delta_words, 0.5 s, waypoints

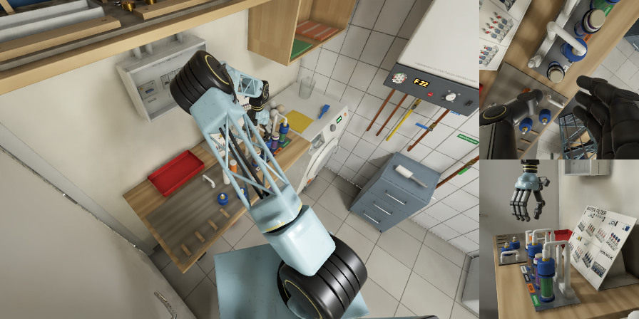R 100 787 793, 8 100 -2, 98 -9 -20, 54, tips 0 -40 176, 30 37 178, 0 38 178, -30 37 178. Camera 1044, 0 78 62, 100 0 0

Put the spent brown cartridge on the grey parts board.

R left 2 down 117 away 1 tipaway 0 open 1t500500500i500500500m500500500r500500501
